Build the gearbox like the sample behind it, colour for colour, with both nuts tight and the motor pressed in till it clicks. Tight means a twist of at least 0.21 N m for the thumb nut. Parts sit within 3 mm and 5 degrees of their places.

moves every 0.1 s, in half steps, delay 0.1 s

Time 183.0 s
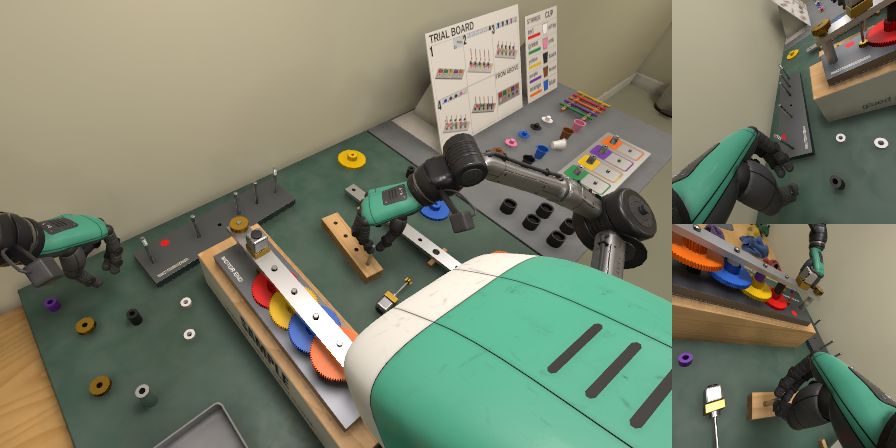C549 R528634354500600500400500499003t515536624i520554625m505554625r490540566l478539560e631614359 L418633334500600500459500409014t515474624i521444626m504444626r491467567l480466561e435619244

Rt503493500m499501501
Rt499493501
Rt496495501m500502500
Ri500499500m500501500
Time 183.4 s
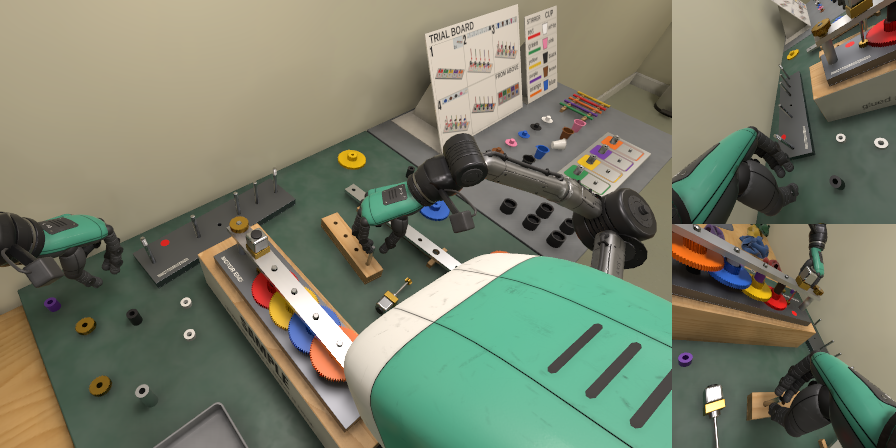C549 R528634354500600500400500499012t518529624i520556625m504555625r490540566l478539560e631614359 L418633334500600500459500409014t515474624i521444626m504444626r491467567l480466561e435619244

hold
hold
hold
hold
R494500501
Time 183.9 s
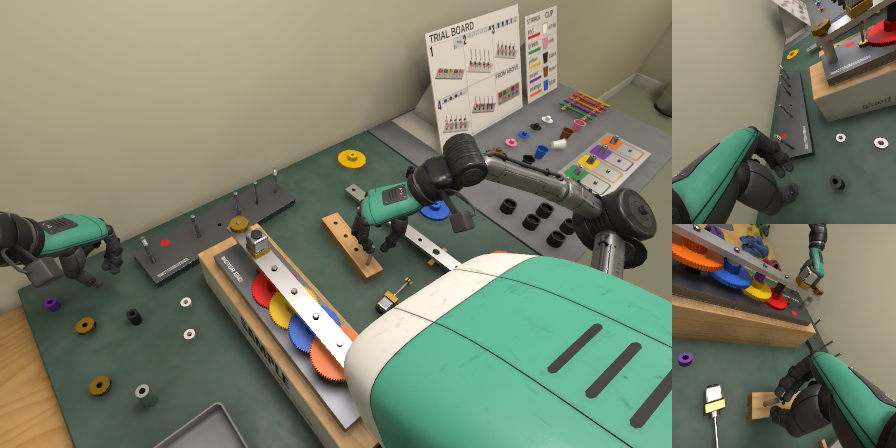C549 R528634354500600500400500499012t516529625i520555625m504556625r490540566l478539560e631614359 L418633334500600500459500409014t515474624i521444626m504444626r491467567l480466561e435619244

R490502499
R493506499
R498512499
R501514498
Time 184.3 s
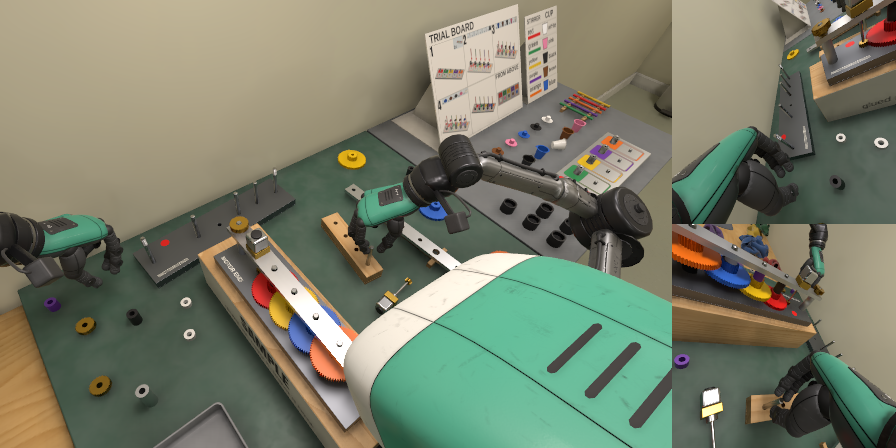C549 R526635354500600500400500499012t516529625i520555625m504556625r490540566l478539560e630614360 L418633334500600500459500409014t515474624i521444626m504444626r491467567l480466561e435619244

R501514498
R500512500
R500508500
R506504499
